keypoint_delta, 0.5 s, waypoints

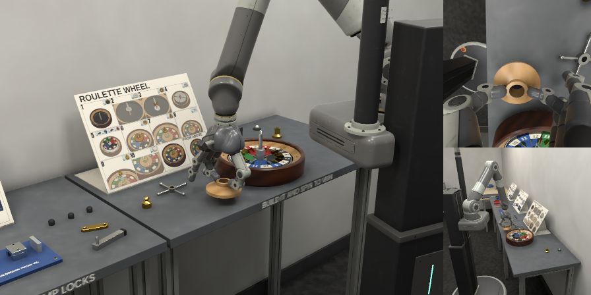R 7 649 1467, -2 100 2, -72 -3 69, 36, tips 0 -31 158, 30 97 175, 0 28 160, -30 102 174. Base. Camera 701, 0 35 94, 100 0 0

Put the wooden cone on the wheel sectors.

R520450540490500510510500490t500506498i500498501m500490497r500506496 B499500500
